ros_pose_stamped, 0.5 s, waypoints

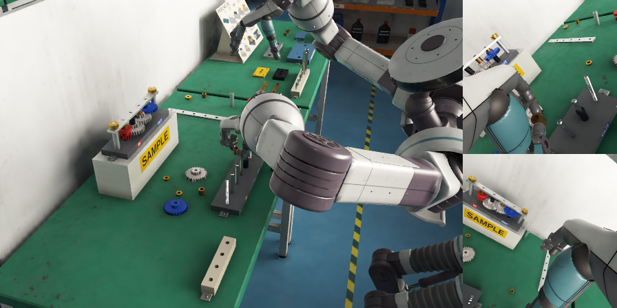R 683 -118 371, 0 0 -100, 100 0 0, 119, tips 21 -13 152, 30 130 154, 6 130 155. L 673 97 119, 8 -5 -100, -90 43 -10, 6, tips 24 -38 133, 27 -72 135, 9 -56 78. Base. Camera 265 1194 877, 30 -78 -55, -93 -36 0
right_pose: {position: {x: 0.6834, y: -0.1181, z: 0.3708}, orientation: {x: -0.707, y: -0.707, z: 0.000, w: 0.000}}
right_gripper: {position: 0.1190}
right_thumb: {thumb_x: 0.0213, thumb_y: -0.0135, thumb_z: 0.1519}
right_index: {index_x: 0.0300, index_y: 0.1296, index_z: 0.1536}
right_middle: {middle_x: 0.0057, middle_y: 0.1302, middle_z: 0.1545}
left_pose: {position: {x: 0.6731, y: 0.0970, z: 0.1195}, orientation: {x: -0.532, y: 0.845, z: -0.044, w: 0.020}}
left_gripper: {position: 0.0060}
left_thumb: {thumb_x: 0.0238, thumb_y: -0.0377, thumb_z: 0.1327}
left_index: {index_x: 0.0272, index_y: -0.0724, index_z: 0.1351}
left_middle: {middle_x: 0.0091, middle_y: -0.0559, middle_z: 0.0781}
base: {forward: 0.0000, left: 0.0000, turn_left: 0.000}

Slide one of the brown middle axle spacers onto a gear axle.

right_pose: {position: {x: 0.6834, y: -0.1178, z: 0.3708}, orientation: {x: -0.707, y: -0.707, z: -0.001, w: 0.000}}
left_pose: {position: {x: 0.6632, y: 0.0791, z: 0.1142}, orientation: {x: -0.531, y: 0.846, z: -0.047, w: 0.017}}
left_gripper: {position: 0.0000}
left_thumb: {thumb_x: 0.0245, thumb_y: -0.0432, thumb_z: 0.1307}
left_index: {index_x: 0.0281, index_y: -0.0671, index_z: 0.1329}
left_middle: {middle_x: 0.0091, middle_y: -0.0559, middle_z: 0.0780}
base: {forward: 0.0001, left: 0.0002, turn_left: 0.000}
